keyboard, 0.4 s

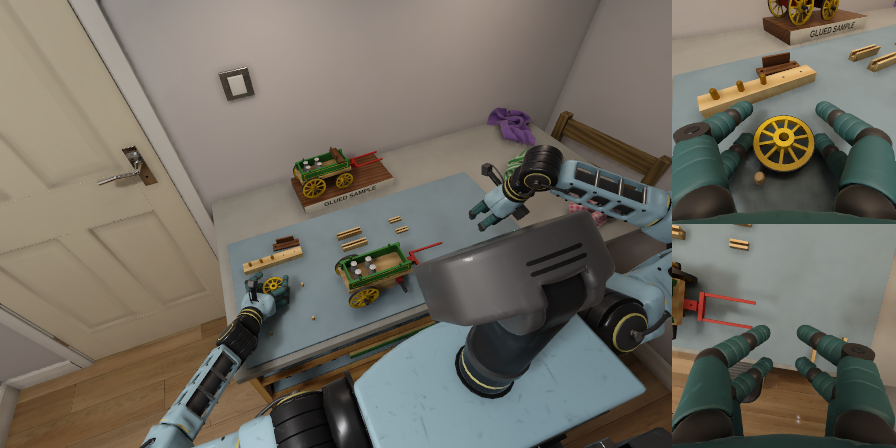R 321 643 578, -17 94 30, 87 0 49, 24, tips 19 -20 131, 19 20 131, -19 20 131, -19 -20 131. L -245 791 511, 17 37 91, 98 0 -18, 58, tips 19 38 131, 19 -37 131, -19 -40 131, -19 40 131. Base. Camera 1629, -6 74 67, 100 8 0

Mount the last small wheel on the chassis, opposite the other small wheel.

L> a1 r17 middle 0 1 -1 ring 0 -1 -1
